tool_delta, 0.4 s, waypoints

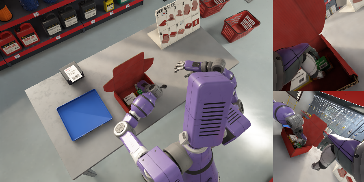R 336 1024 622, -33 94 11, -89 -34 29, 58, tips 15 11 125, 21 83 125, 4 83 125, -13 84 122. L 115 1202 586, -2 100 2, 60 3 -80, 50, tips 15 -13 124, 21 -79 126, 4 -78 125, -13 -78 121. Base. Camera 1235, 5 90 43, 100 -6 0

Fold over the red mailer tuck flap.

Rt500500500i499501500m499501500 L500500500500500500508t500504500i500494500m500494500r500494500 B500500500
